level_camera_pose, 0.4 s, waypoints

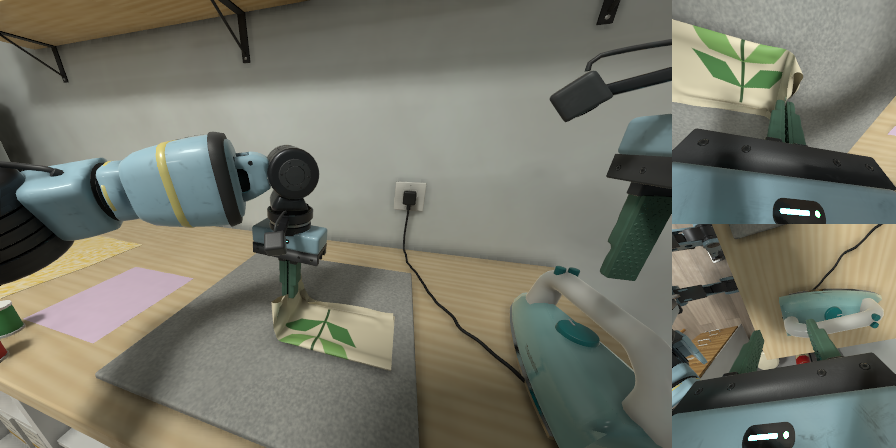R 244 102 139, 0 100 0, 27 0 96, 60. L -82 246 337, -8 100 3, -96 -8 26, 2. Camera 319, 0 34 94, 100 0 0
R561526285500600500527500596060 L480562334492600503404492526002

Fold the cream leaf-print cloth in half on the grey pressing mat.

L496555330473596508407472525000
